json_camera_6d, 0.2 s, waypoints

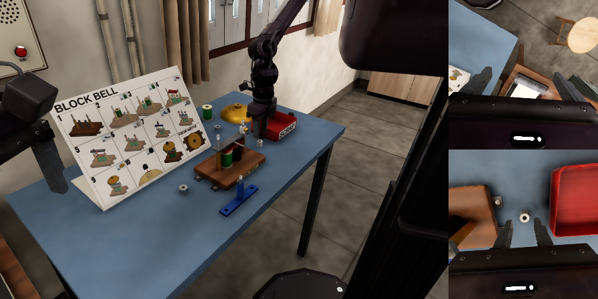R 126 -60 1000, 0 83 56, 65 -42 63, 37. L -219 73 296, 0 83 56, -29 53 -79, 110. Base. Camera 1382, 0 -83 -56
{"right": {"position": [0.126, -0.060, 1.000], "rotation": [-0.758, -0.364, 0.541, 0.652, -0.421, 0.631], "gripper": 0.037}, "left": {"position": [-0.219, 0.073, 0.296], "rotation": [0.956, 0.160, -0.247, -0.294, 0.532, -0.794], "gripper": 0.110}, "base": [0.000, 0.000, 0.000]}

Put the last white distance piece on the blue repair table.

{"right": {"position": [0.122, -0.098, 0.968], "rotation": [-0.758, -0.364, 0.541, 0.652, -0.423, 0.629], "gripper": 0.037}, "left": {"position": [-0.219, 0.073, 0.295], "rotation": [0.956, 0.160, -0.247, -0.294, 0.531, -0.794], "gripper": 0.110}, "base": [0.000, 0.000, 0.000]}
